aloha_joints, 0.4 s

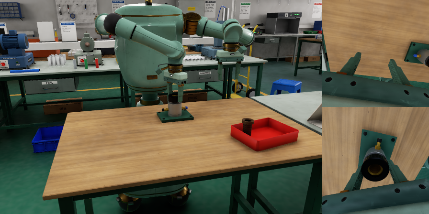R joints 101 -6 -116 77 -101 77 -62, 450 71 897, 0 0 -100, -87 -50 0, 59. L joints 68 59 -56 109 124 -128 91, 454 319 983, 0 0 -100, 0 -100 0, 70. Torso joints 332. Base. Camera 1559 -157 1243, -94 14 -33, 15 99 -1
[1.185, 1.025, -0.981, 1.899, 2.173, -2.242, 1.582, 0.63, 1.767, -0.102, -2.025, 1.339, -1.759, 1.350, -1.089, 0.54, 0.332, 0.000, 0.000, 0.000]

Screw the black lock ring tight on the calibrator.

[1.177, 1.023, -0.981, 1.898, 2.164, -2.237, 1.579, 0.63, 1.713, -0.072, -1.962, 1.350, -1.861, 1.404, -0.181, 0.43, 0.335, 0.000, 0.000, 0.000]
